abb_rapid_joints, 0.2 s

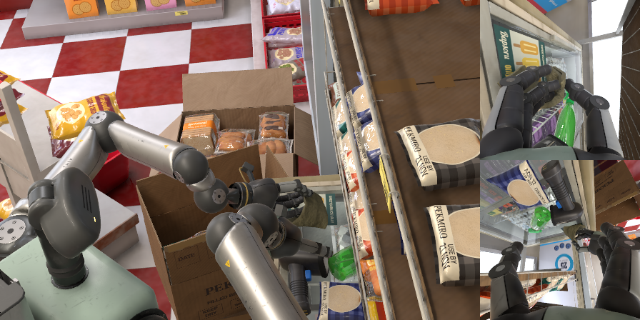R joints -12 115 68 141 -73 27 61, 413 -218 1007, 57 23 -79, -38 93 0, 122, tips 0 -71 145, 23 69 147, 0 69 147, -23 69 147. L joints 99 24 -86 116 -64 -49 -52, 622 -56 903, 84 -35 -42, 23 -47 85, 3, tips 0 14 147, 23 -22 147, 0 -6 144, -23 -15 147. Torso joints 478. Camera -379 -1018 2109, 52 60 -61, 69 -71 -11
T_ROB_R: MoveAbsJ [-11.6,114.9,67.8,141.2,-73.0,26.6,61.3], vmax, fine, tool0;
T_ROB_R: g_MoveTo 122.4;
T_ROB_R: Set_thumb [0.0,-70.9,145.0];
T_ROB_R: Set_index [23.0,69.0,146.8];
T_ROB_R: Set_middle [0.0,69.2,146.7];
T_ROB_R: Set_ring [-23.0,69.1,146.8];
T_ROB_L: MoveAbsJ [99.5,23.6,-86.5,116.0,-63.7,-49.2,-51.7], vmax, fine, tool0;
T_ROB_L: g_MoveTo 2.8;
T_ROB_L: Set_thumb [0.0,14.3,146.6];
T_ROB_L: Set_index [23.0,-21.7,147.1];
T_ROB_L: Set_middle [0.0,-6.2,143.6];
T_ROB_L: Set_ring [-23.0,-14.9,147.0];
Set_torso [477.8];

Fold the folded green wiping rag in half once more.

T_ROB_R: g_MoveTo 121.8;
T_ROB_R: Set_thumb [0.0,-70.8,145.1];
T_ROB_R: Set_index [23.0,68.9,146.9];
T_ROB_R: Set_middle [0.0,69.1,146.8];
T_ROB_R: Set_ring [-23.0,69.1,146.9];
T_ROB_L: MoveAbsJ [100.2,25.0,-88.3,116.9,-58.7,-50.3,-62.2], vmax, fine, tool0;
T_ROB_L: g_MoveTo 0.0;
T_ROB_L: Set_thumb [0.0,9.2,144.8];
T_ROB_L: Set_index [23.0,-21.6,147.2];
T_ROB_L: Set_middle [0.0,0.9,140.4];
T_ROB_L: Set_ring [-23.0,-15.1,147.5];
